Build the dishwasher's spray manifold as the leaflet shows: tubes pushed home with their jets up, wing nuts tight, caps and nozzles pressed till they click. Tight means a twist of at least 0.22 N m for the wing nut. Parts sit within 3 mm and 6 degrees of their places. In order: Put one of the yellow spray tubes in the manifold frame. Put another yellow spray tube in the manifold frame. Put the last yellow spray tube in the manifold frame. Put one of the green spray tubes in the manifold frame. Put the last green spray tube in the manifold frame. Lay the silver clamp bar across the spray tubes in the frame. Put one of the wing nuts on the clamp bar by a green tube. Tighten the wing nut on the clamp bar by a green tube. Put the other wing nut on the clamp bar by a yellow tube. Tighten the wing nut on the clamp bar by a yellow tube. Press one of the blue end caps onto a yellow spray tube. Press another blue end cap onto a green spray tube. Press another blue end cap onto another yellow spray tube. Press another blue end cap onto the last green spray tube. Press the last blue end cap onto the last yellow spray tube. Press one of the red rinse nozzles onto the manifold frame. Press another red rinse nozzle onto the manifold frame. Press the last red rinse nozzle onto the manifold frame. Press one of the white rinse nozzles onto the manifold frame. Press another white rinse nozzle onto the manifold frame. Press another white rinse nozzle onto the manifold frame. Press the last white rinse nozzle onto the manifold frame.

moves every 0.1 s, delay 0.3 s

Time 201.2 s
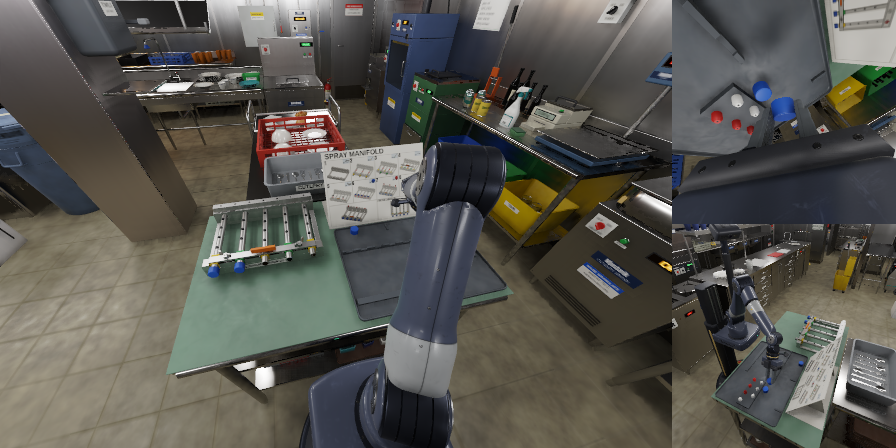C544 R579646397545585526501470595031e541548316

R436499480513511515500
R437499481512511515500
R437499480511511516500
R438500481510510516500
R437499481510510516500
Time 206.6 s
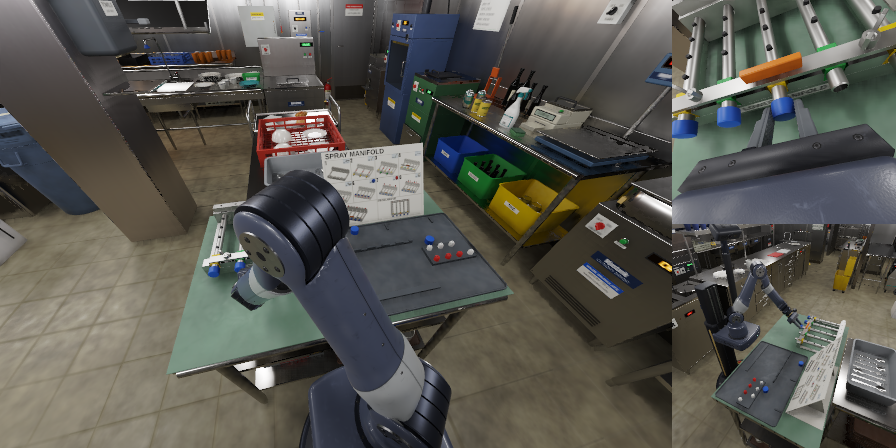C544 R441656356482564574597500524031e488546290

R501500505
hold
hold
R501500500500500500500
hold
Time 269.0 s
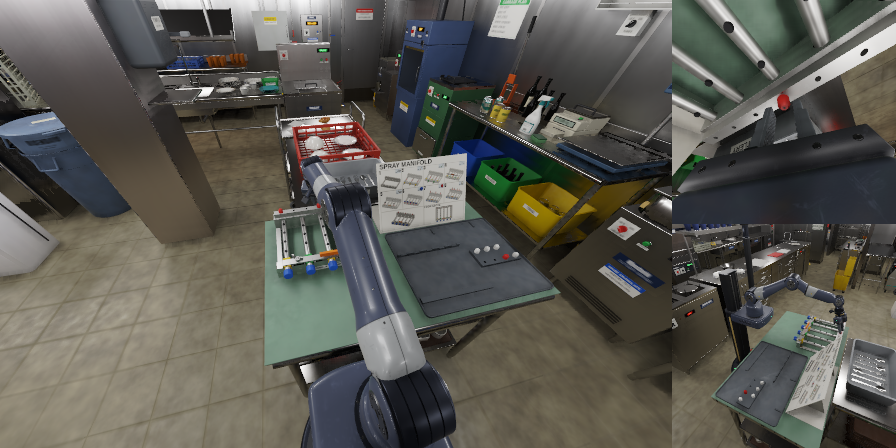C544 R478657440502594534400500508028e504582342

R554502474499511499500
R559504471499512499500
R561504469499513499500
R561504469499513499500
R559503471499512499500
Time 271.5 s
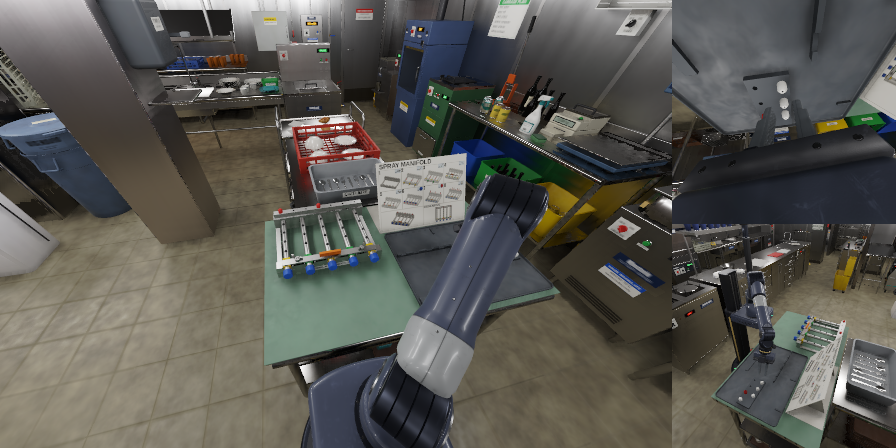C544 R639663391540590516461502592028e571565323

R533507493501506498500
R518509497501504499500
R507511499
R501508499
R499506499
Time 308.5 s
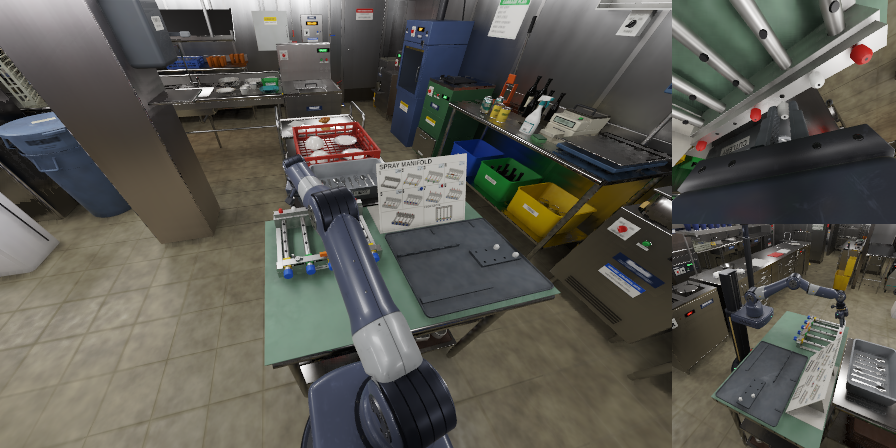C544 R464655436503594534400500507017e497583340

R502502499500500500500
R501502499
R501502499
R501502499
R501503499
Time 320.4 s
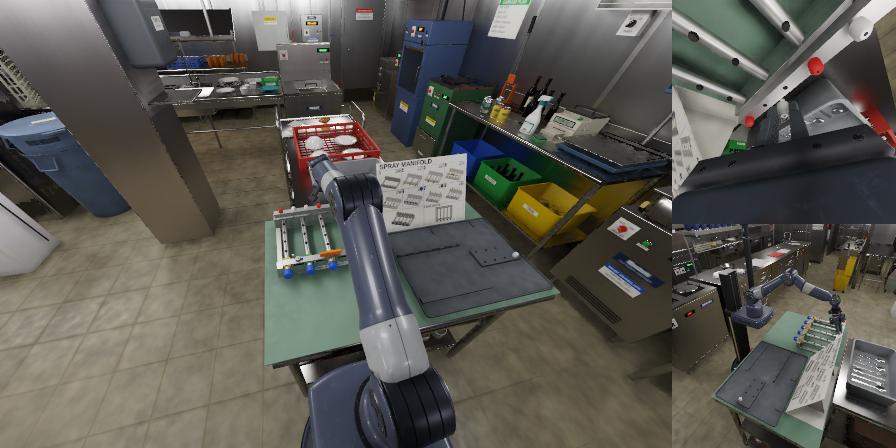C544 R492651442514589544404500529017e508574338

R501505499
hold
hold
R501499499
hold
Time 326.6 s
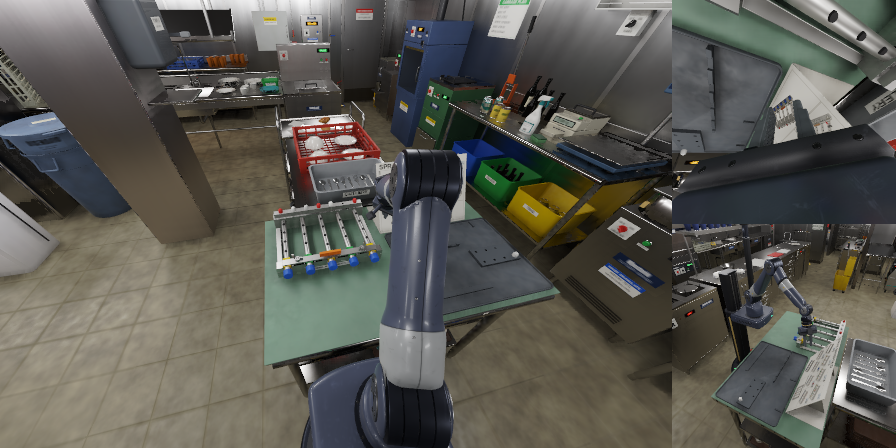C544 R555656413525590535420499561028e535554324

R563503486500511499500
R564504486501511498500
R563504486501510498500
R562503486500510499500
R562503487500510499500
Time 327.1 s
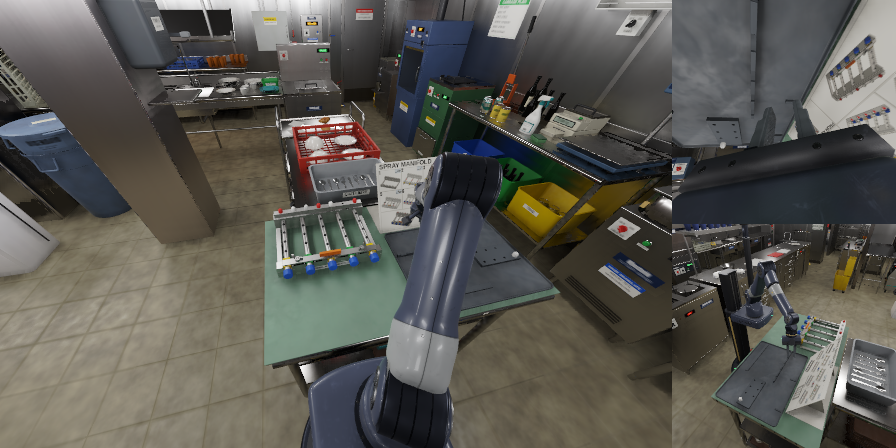C544 R586658406531591529433500574028e550556324

R564504487501511499500
R564504487501510499500
R564504487500510498500
R565503486500511498500
R563503486501511499500
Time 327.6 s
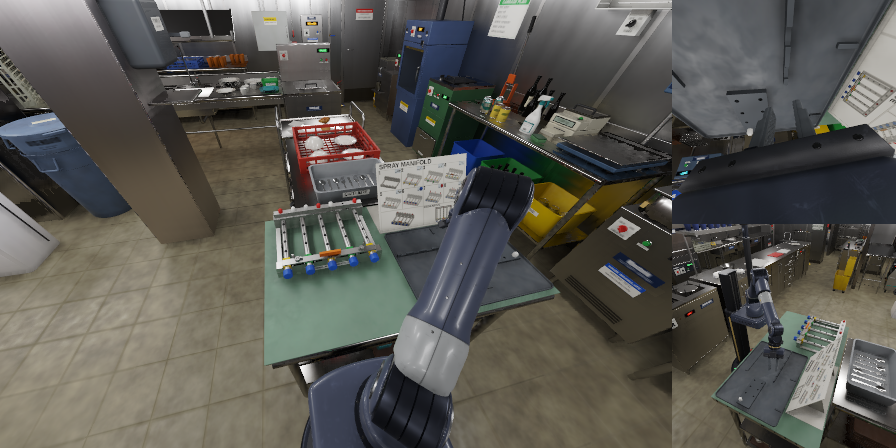C544 R621661399538590523449500586028e566563324

R560504486501510499500
R556505487501509498500
R545505490500507498500
R532506493500505499500
R518508496500503499500
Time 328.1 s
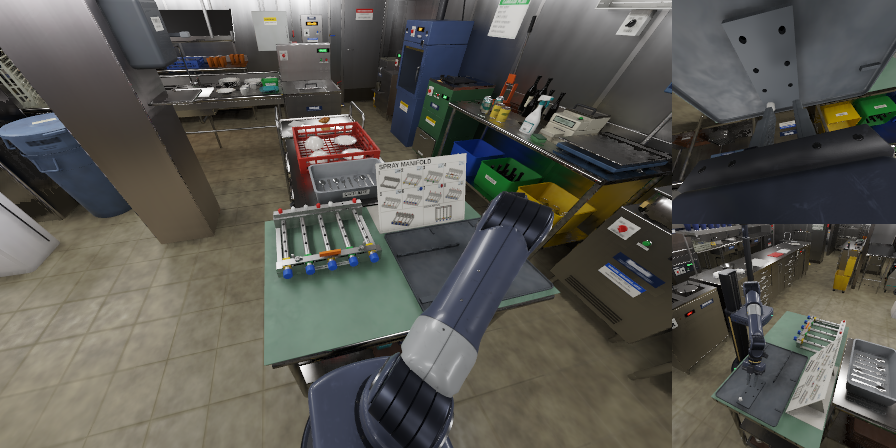C544 R656663393543589515466500594028e583578325

R507509498
R500507499
R499505499
R499505500
R499504500
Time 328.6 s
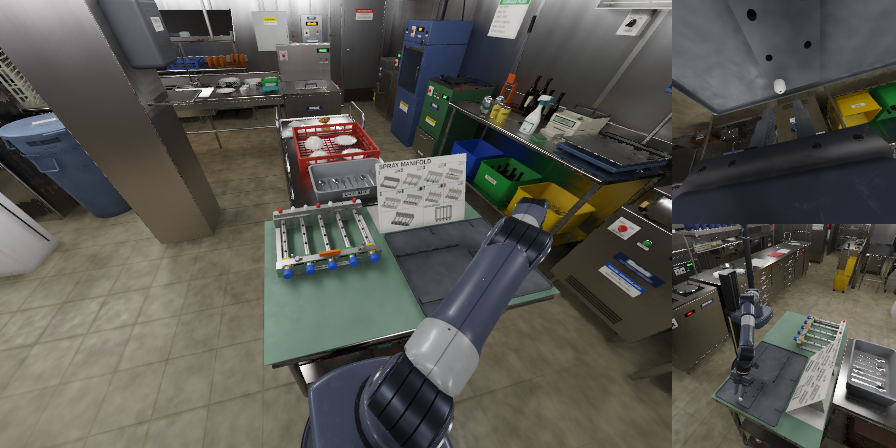C544 R675668389545589511476500597028e591592325

hold
R499500499
hold
hold
hold
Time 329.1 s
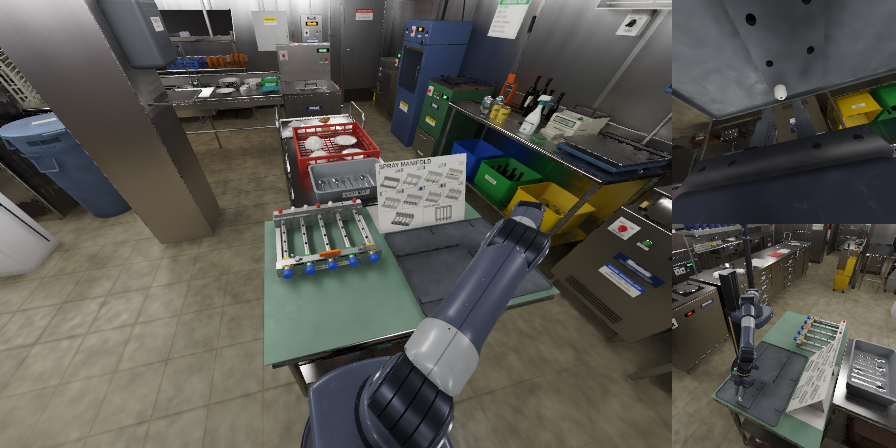C544 R675671389546588511476500597028e591593326

hold
hold
R498498500
hold
R498499499
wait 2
R499506499
R500514498501501500500
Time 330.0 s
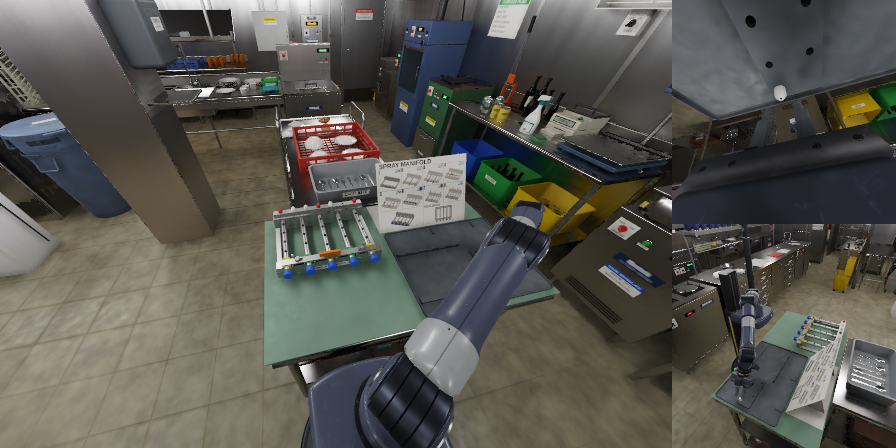C544 R674671389546588511476500597028e591593326

R500515498
R499511499
R499507499
R499504499
hold
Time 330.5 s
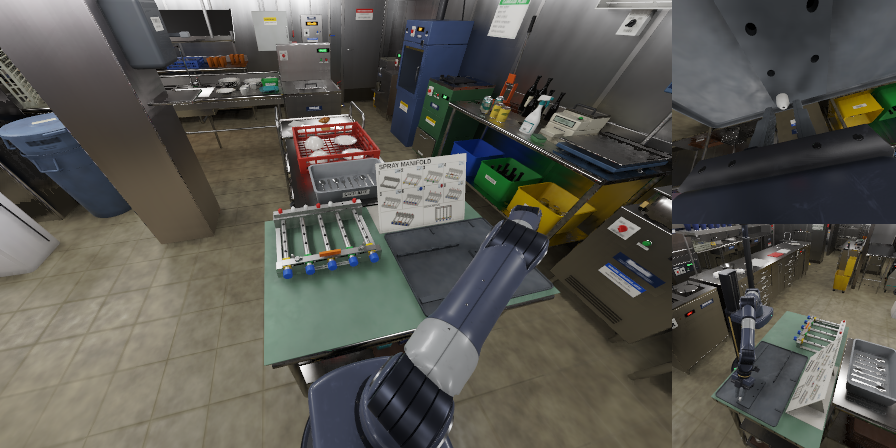C544 R675676389546588511477500597028e591595326

R499500499
R499500499500500500472
hold
hold
hold
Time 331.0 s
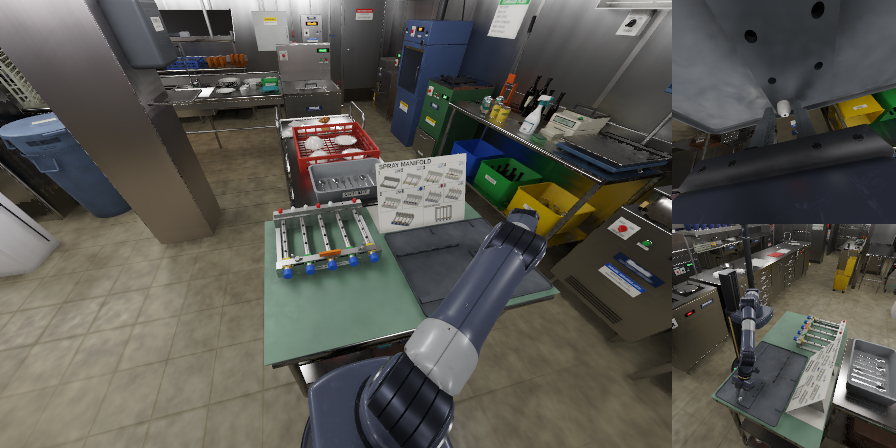C544 R675678389546588511477500597028e592596326

hold
hold
R499487500
R498475500
R493467500500499500500
R487466500500498500500
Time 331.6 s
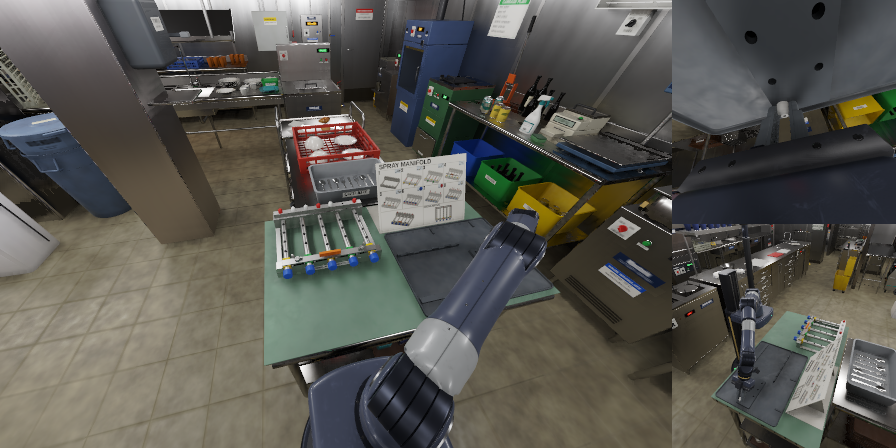C544 R675679389545588511477500597017e592596326

R475471502500496500500
R462480503499494501500
R450487504499492501500
R441492505500491501500
R437495505500490501500
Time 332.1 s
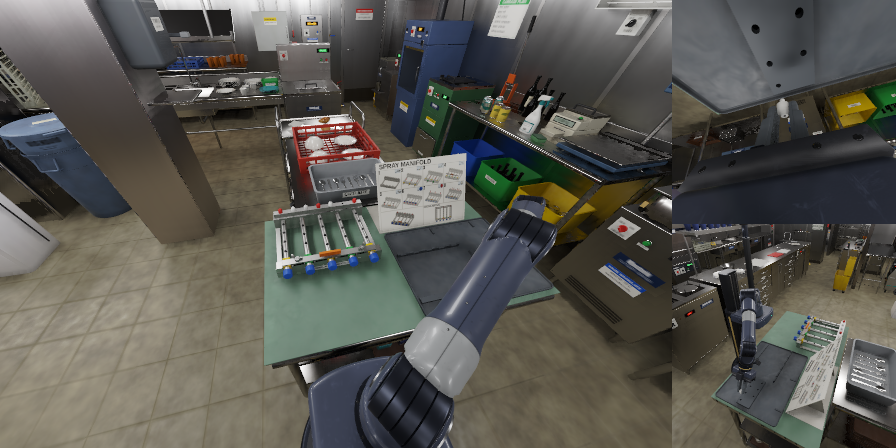C544 R669664390545588513474500596017e587584324

R437495504499490502500
R435495504499490502500
R436495505499490501500
R435495505499490501500
R436495505500490502500
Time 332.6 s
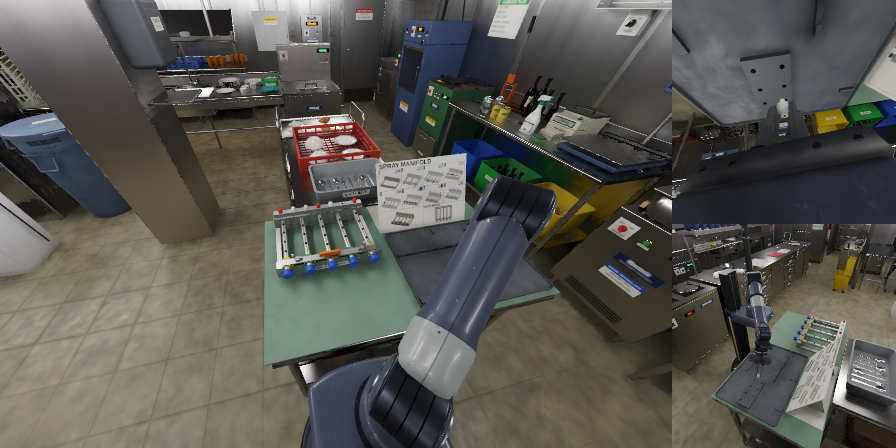C544 R638660392541589519458500591017e571564321

R436495505500490502500
R437495505499490501500
R438495507499490501500
R436495509500489502500
R438495513500489501500
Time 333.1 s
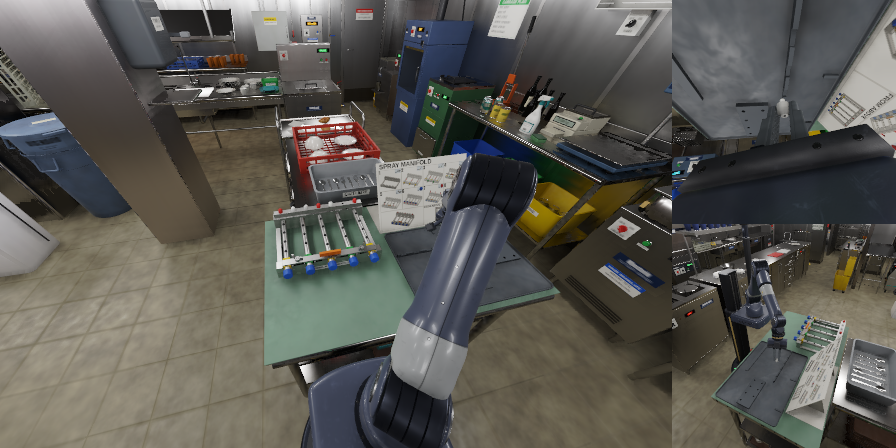C544 R607657394536590525443500582017e555553318

R440495518500490501500
R441496523500489501500
R442496527501489501500
R445497531501489500500
R447497535501489500500
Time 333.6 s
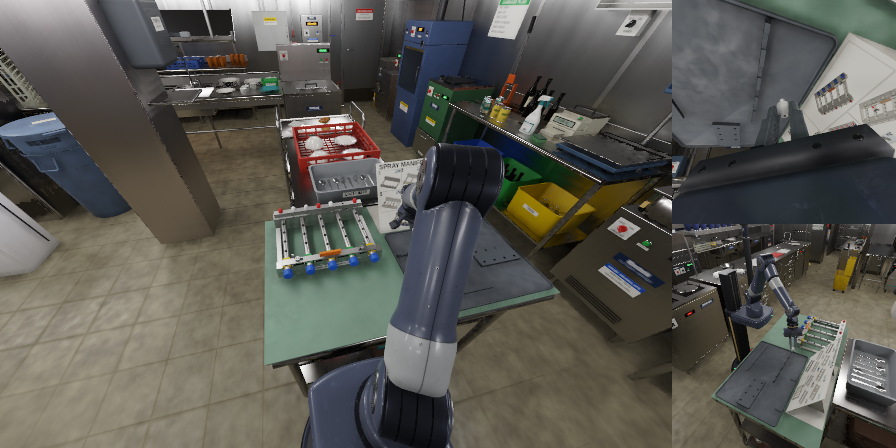C544 R570655400529591531427500568017e540548317

R450497538501490500500
R451496541502490499500
R452496541502489499500
R453496539502489500500
R454496539502490500500
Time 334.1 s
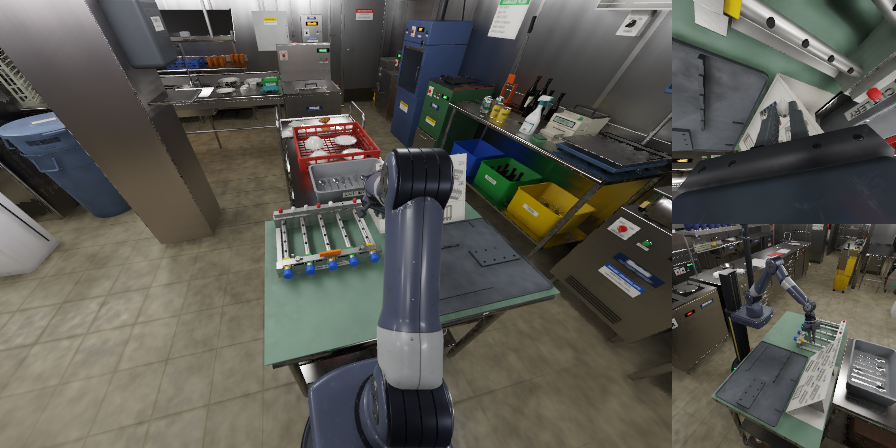C544 R539653418522590537415500552017e529554325

R457496538502491499500
R465497531501492500500
R472498523501493500500
R484500514
R491503507501498500500
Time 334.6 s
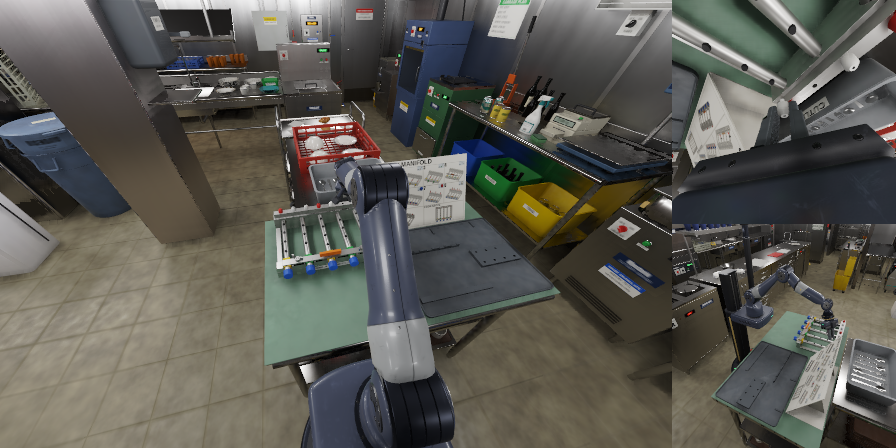C544 R514651439516589543406500535017e518568336

R497504502
R500504500
R501505499
R501505499
hold
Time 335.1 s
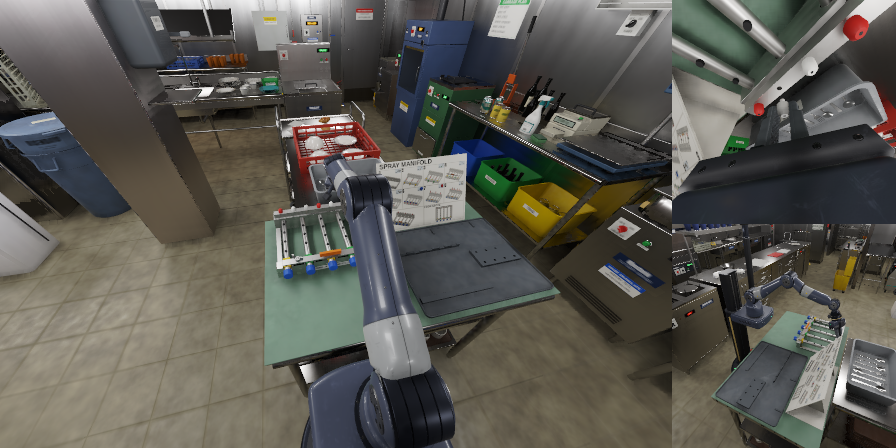C544 R504652446513588545404500528017e514575341

R501500499
hold
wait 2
R501499499
R502499498
hold
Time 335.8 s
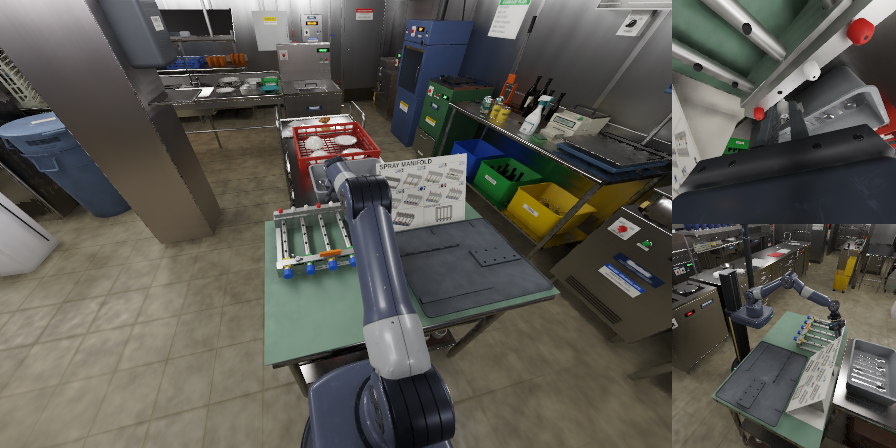C544 R504654447513588545404500528017e514576341

R502499499
hold
hold
hold
hold
hold
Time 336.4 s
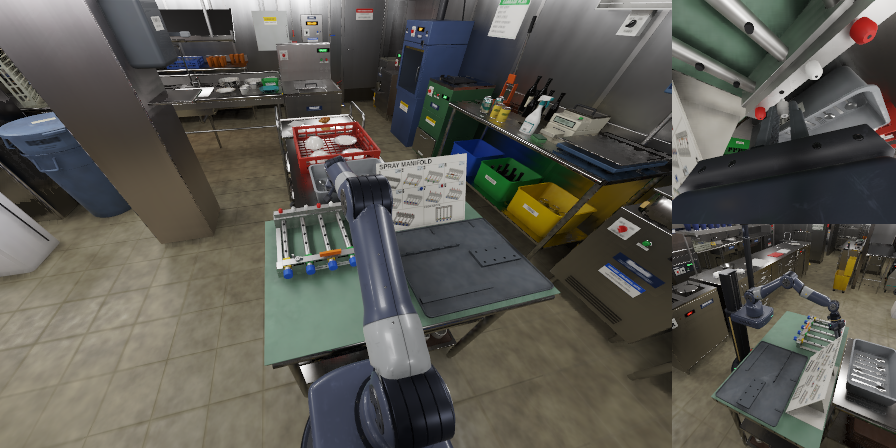C544 R505654446513588545404500528017e514576341

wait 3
R500501499
R499502499
R499503499
R500503498
R500503498
R500502499
R501502499
R501502499
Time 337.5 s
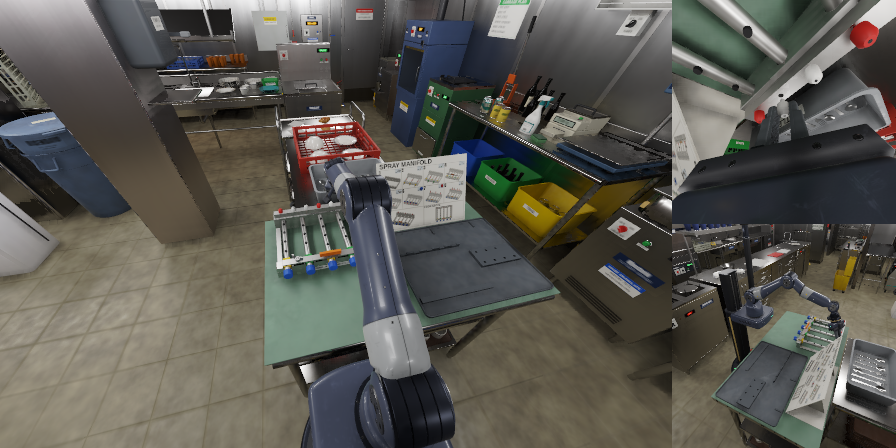C544 R505656446513588545404500528017e514576341

R501503499
R501503499
R500504499
R500505499
R500506500
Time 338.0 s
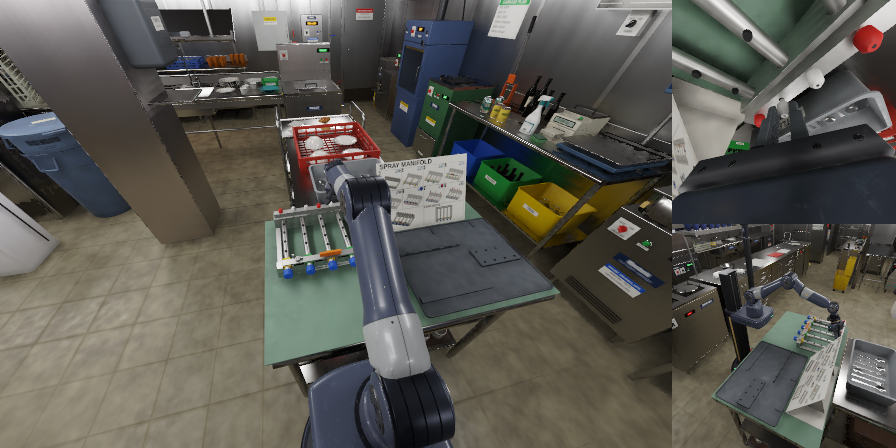C544 R505658446513588545404500528017e514577342

R500507500
R501509500
R500510500
R500508500
hold
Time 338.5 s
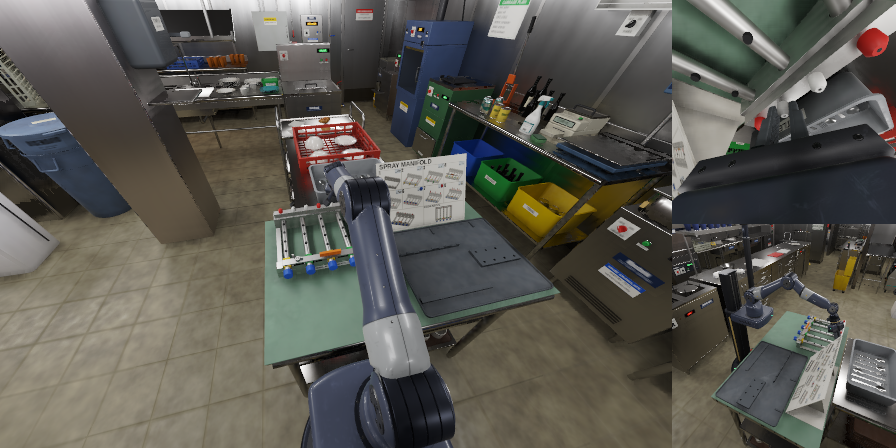C544 R504659446514588545404500528017e513578343

hold
R500504499
R501502499500500501515
R501502499500500501511
hold
R501500499
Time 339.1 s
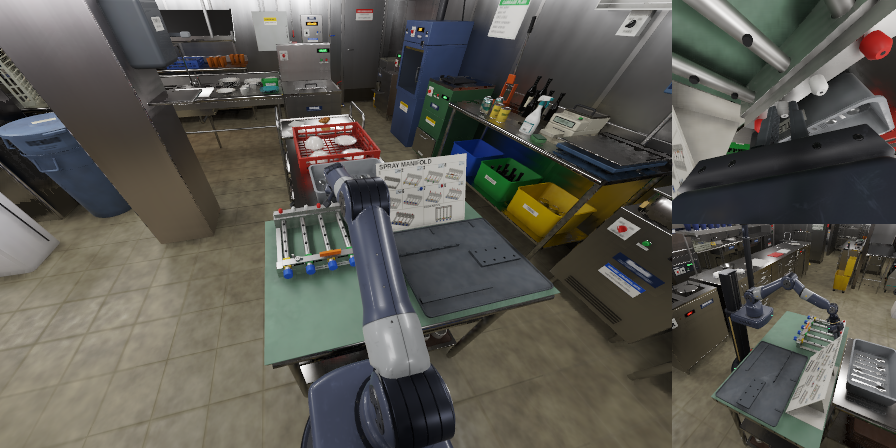C544 R504660446514588546404500528017e513578343

R501499499
R501493499
R501483499
R501471496
R502464490500500500540
R503465479500500500540
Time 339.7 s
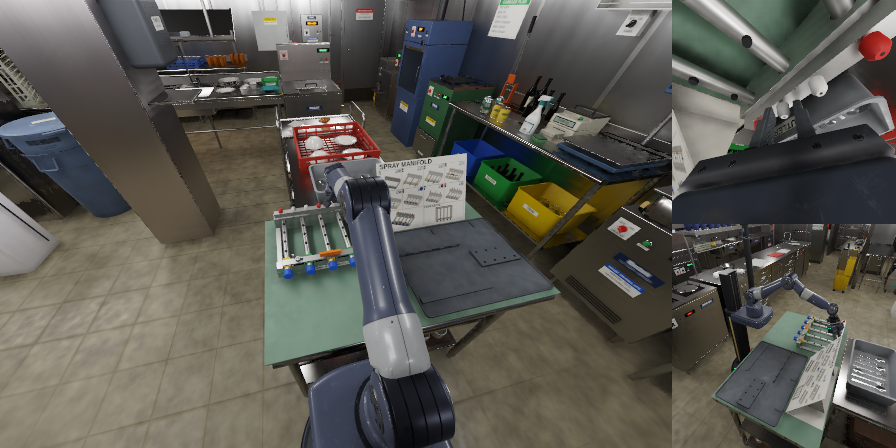C544 R504660446513588545404499528028e514577342

R504472469500500500537
R506476459
R507480453
R507483454
R505486461
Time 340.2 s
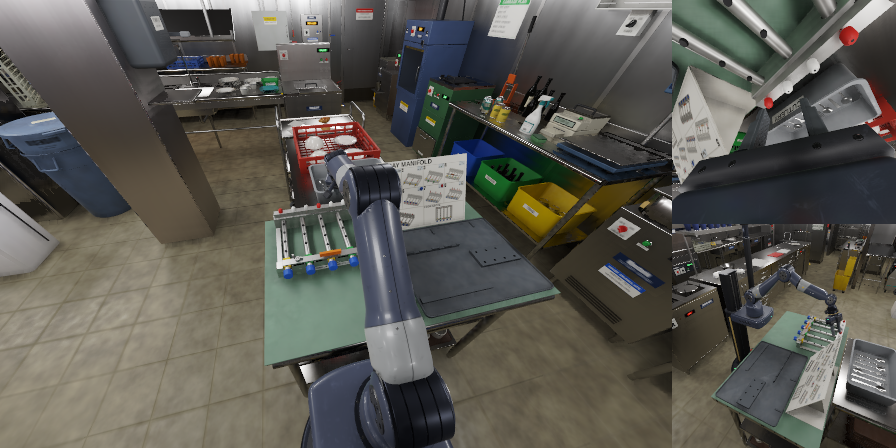C544 R506644438513588546404499528051e515564333

R504490470499500500500
R503493479
R502497489
hold
hold
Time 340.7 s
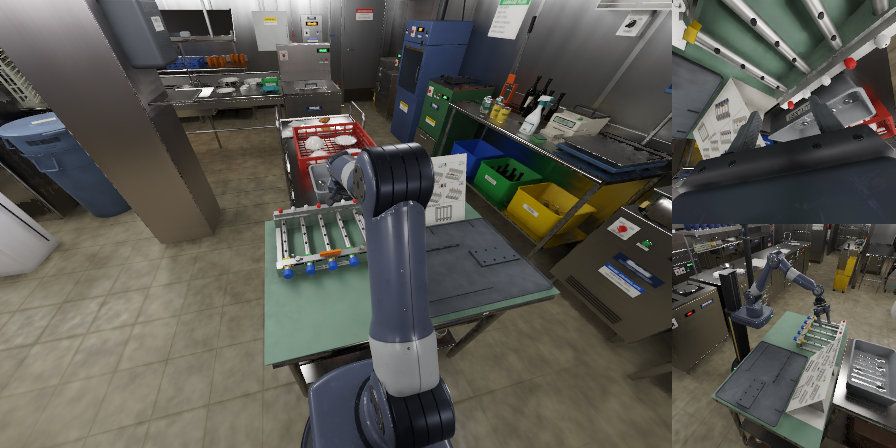C544 R509636418513588546404499528070e519547315

hold
R501499499
hold
hold
hold
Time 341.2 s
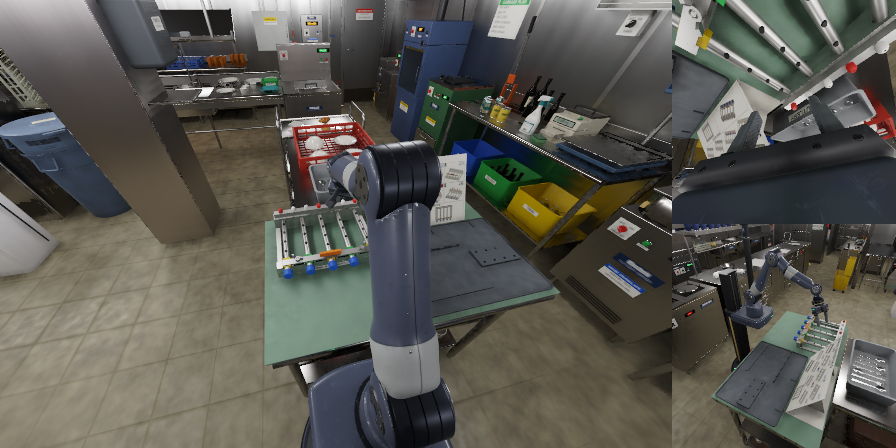C544 R509635414513588545404500528070e519546313

hold
hold
hold
hold
hold
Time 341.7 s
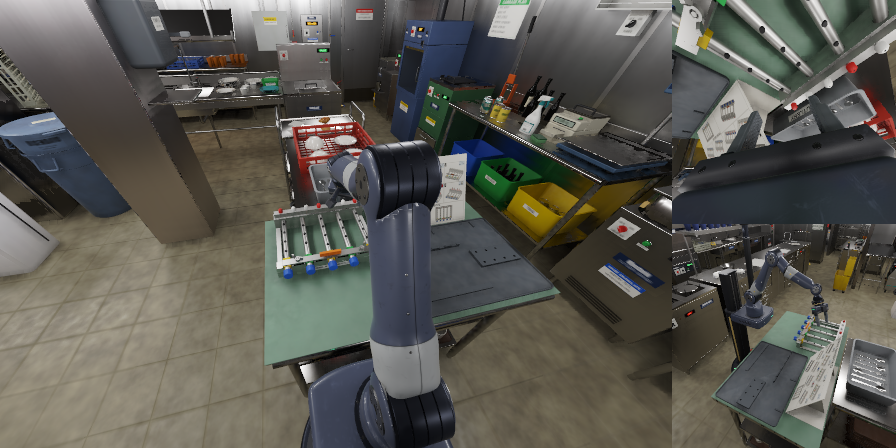C544 R509635414513588545404500528070e519546313

hold
hold
hold
hold
hold
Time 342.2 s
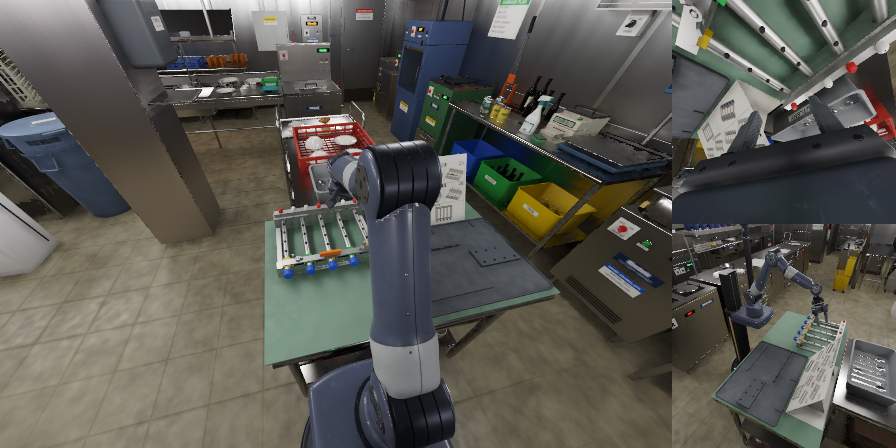C544 R509635414513588545404500528070e519546313

done
